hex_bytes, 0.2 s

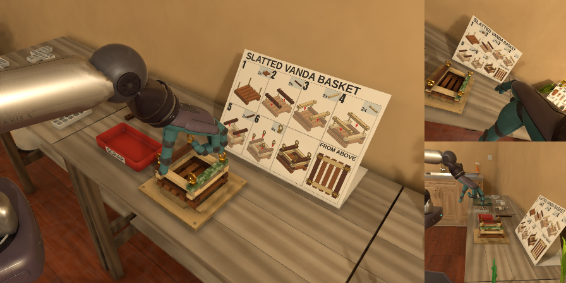R -41 412 489, 0 100 0, 81 0 58, 96, tips 15 -12 123, 23 106 124, 6 106 125, -10 40 71, -21 38 71. Base. Camera 672, 0 61 79, 100 1 0

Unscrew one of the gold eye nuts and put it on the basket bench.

8008008008008008000008008008008008008008008008007FD7FA8197F68057E0800800800
